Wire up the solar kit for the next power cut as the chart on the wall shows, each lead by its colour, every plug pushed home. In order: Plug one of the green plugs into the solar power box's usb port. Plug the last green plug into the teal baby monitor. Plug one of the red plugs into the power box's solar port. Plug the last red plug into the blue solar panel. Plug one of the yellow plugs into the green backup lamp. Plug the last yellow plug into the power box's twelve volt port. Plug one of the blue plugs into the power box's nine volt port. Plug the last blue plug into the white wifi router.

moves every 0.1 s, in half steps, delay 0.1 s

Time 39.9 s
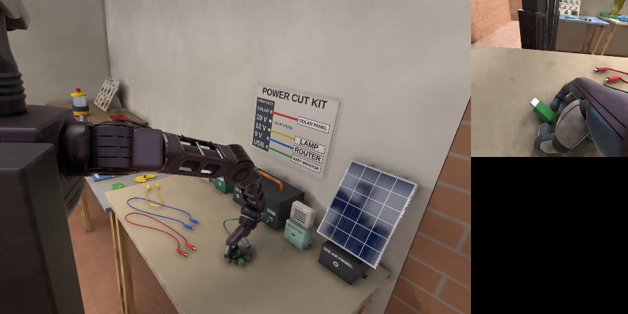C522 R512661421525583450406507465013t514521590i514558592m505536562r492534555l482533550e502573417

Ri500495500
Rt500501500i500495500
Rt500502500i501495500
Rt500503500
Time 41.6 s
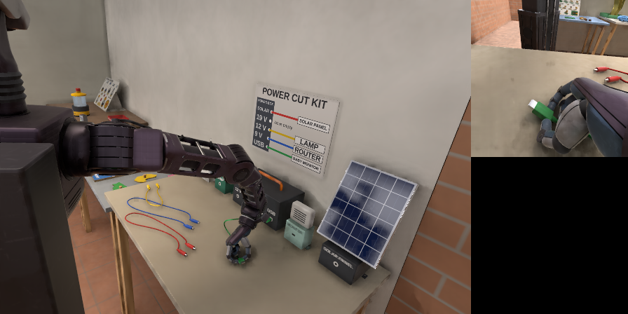C522 R512661421525583450406507465005t514526590i517550592m505536554r492534549l482533544e502573417

hold
hold
hold
R497486497t503517491i500484489r500501500l500501500
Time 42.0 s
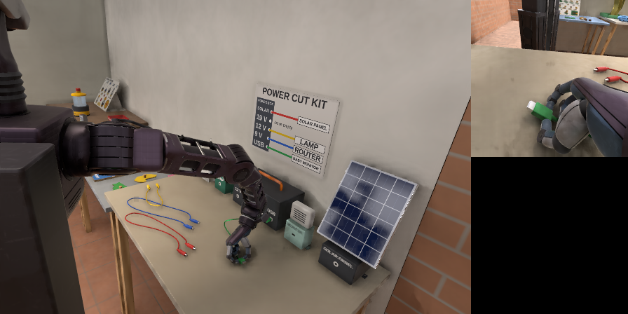C522 R512661421525583450406507465005t514526590i519549592m505537553r492534548l482534544e502573417

R499472498t504524485i501478483
R499452498l500501499
R498440500m500501500r499501499
R498442500e521452482
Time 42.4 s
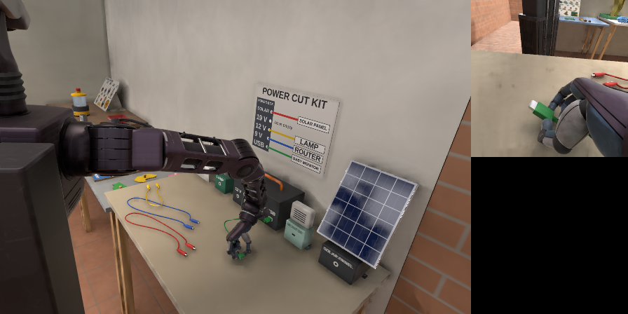C522 R513655421525583450406507465004t513527590i516549592m505537553r492535548l482535543e504568415

R499454498
R499474498e504478499
hold
hold
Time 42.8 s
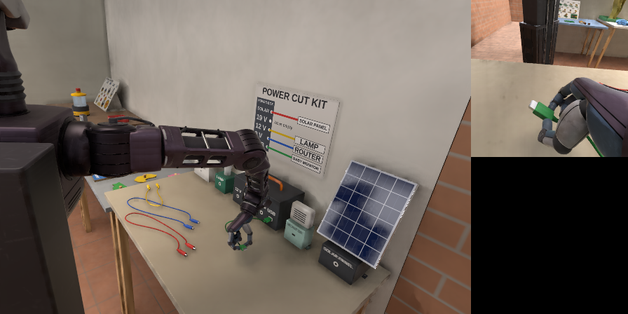C522 R513647420525583450406507465004t513527590i516549592m505538553r491536547l482535543e508560412

R496498499
hold
hold
hold
R502498500502494500500
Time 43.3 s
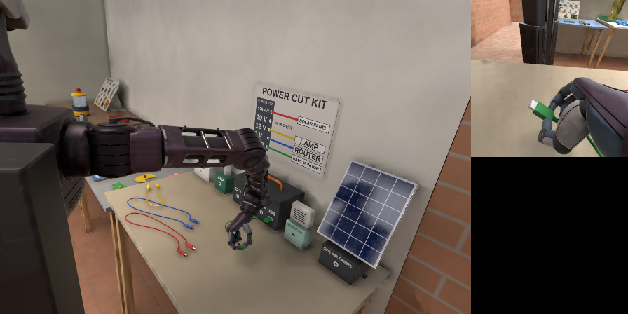C522 R512647420525583450406507465004t513527590i516549592m505538553r491536547l482535543e508560413

R505498503504488501500
R509496504505480503500
R511496507505472503500
R517496508507462504500
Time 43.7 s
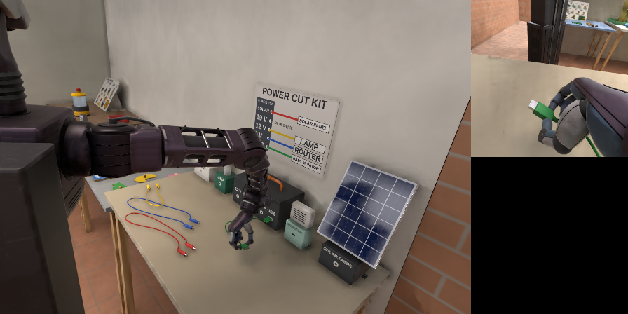C522 R514647421528584454410506457004t513527590i516549592m505538553r491536547l482535543e508560413

R520496509510454502500
R524496510512448503500e508496483
R526496510513444505500
R531496509513444505500
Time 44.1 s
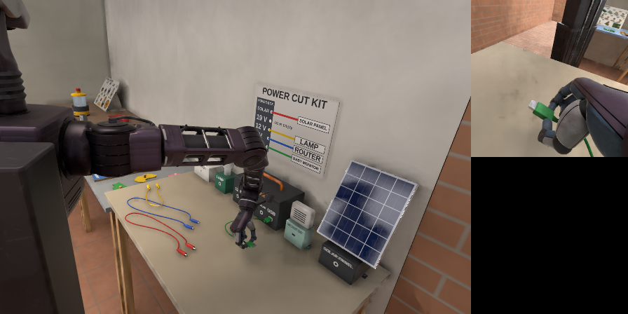C522 R519646424538588471428508431004t513527590i516549592m505538553r491536547l482535543e508558412

R530498511511442505500
R530500513509442504500e511500480
R530500513507442506500
R531502509503442507500
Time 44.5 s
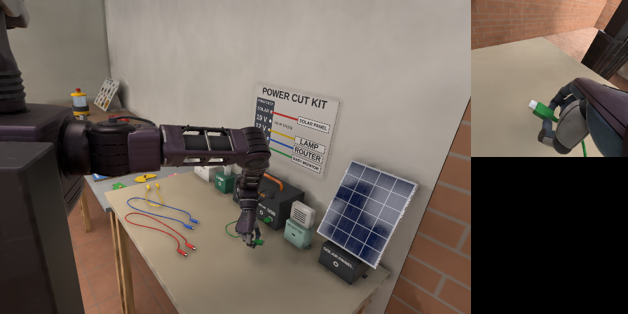C522 R525647426541591493459511410004t513527590i516549592m505538553r491536547l482535543e510557408

R533502510501442506500
R533504510497442505500
R532504512494442507500
R532506512492442506500
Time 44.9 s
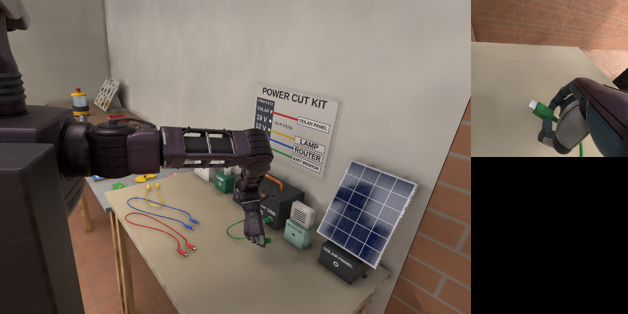C522 R532647428537593508496510401004t513527590i516549592m505538553r491536547l482535543e512557405

R532506512492442506500
R534506512495442505500
R535506510495442505500
R533506510495446505500e507508479
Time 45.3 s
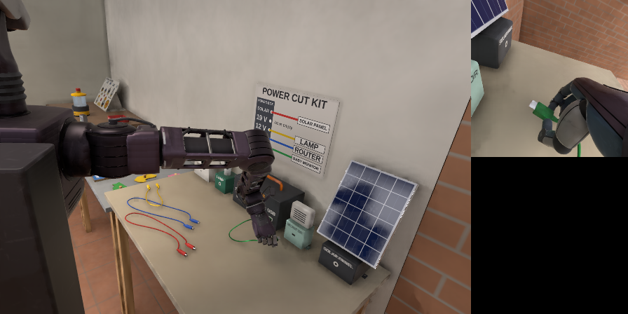C522 R539649431527595516534506406004t513527590i516549592m505538553r491536547l482535543e512558404

R528506511495452505500
R528506513495460505500
R527506517495468503500
R528510521498480501500e491514510
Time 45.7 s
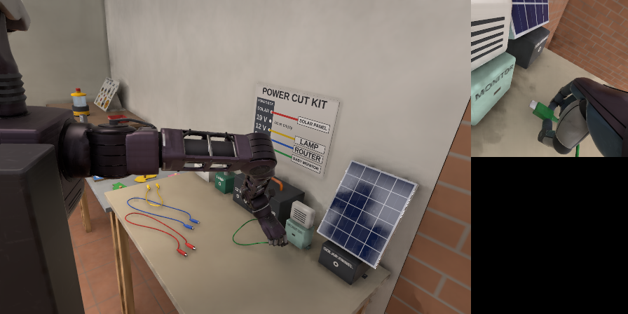C522 R545650433518596519561504421004t513527590i516549592m505538553r491536547l482535543e513559401

R526510521500490500500
R516508510
hold
hold
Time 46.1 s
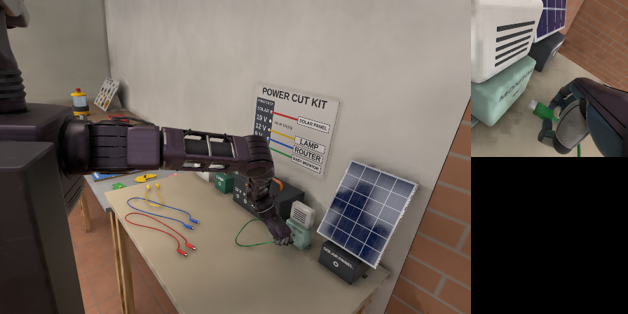C522 R549652437517597519567504425004t513527590i516549592m505538553r491536547l482535543e512561403

hold
R507500504498502500500
R514500510494504499500
R519500515492506498500
R517498514492506498500
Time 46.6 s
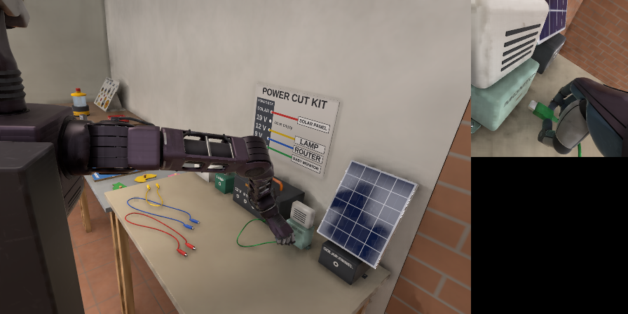C522 R551652438517597517565502424004t513527590i516549592m505538553r491536547l482535543e511562405

hold
hold
hold
R502496500
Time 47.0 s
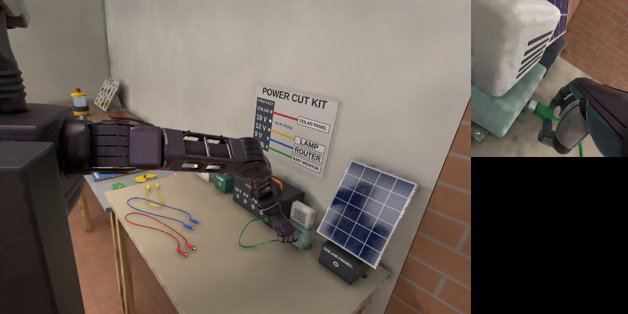C522 R553652439518597514564499423004t513527590i516549592m505538553r491536547l482535543e509564409

R505496505502500500500
R507498506
R505498505
R505498505
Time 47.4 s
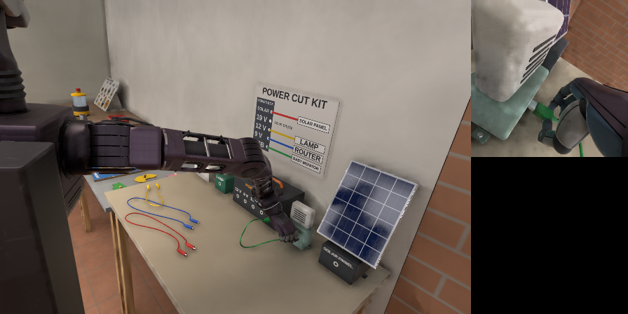C522 R554652440518597515564500423004t513527590i516549592m505538553r491536547l482535543e509565409

R505498505
R505498505
hold
hold
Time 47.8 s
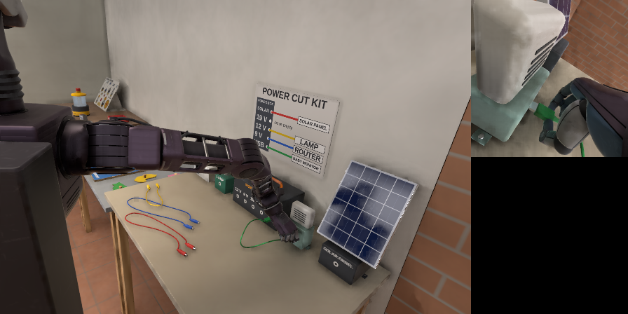C522 R555652440518597514564500423004t512527590i515549592m505538553r491536547l482535543e508566410

R496498501
R491498496
R489500495496504501500
R488498497491506502500
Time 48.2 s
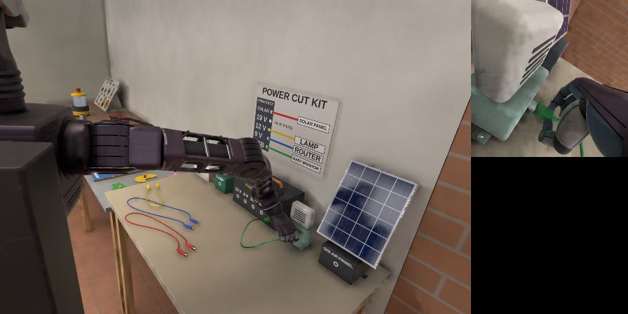C522 R554652440518597515564500423004t513527590i516549592m505538553r491536547l482535543e509565409

R490496500489508502500
R492496500489506502500
hold
hold
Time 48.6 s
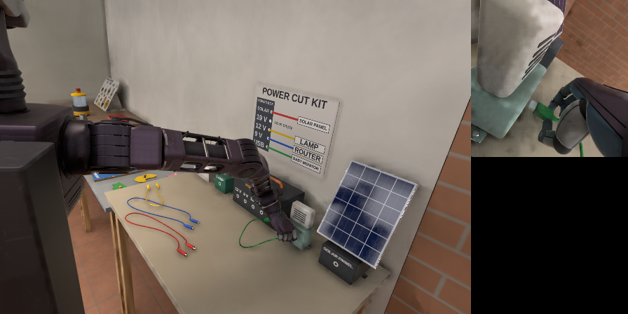C522 R553652440517598507560495420004t513527590i516549592m505538553r491536547l482535543e507567412

hold
R500500500
R502502500
R505502503
R505500503
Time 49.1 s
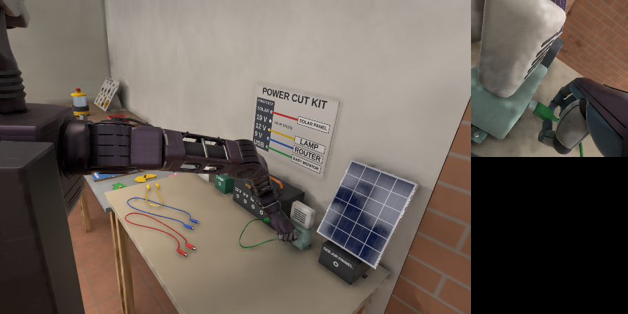C522 R553652440517598507560495420004t513527590i516549592m505538553r491536547l482535543e506568413

R505498503
R505496503
hold
hold
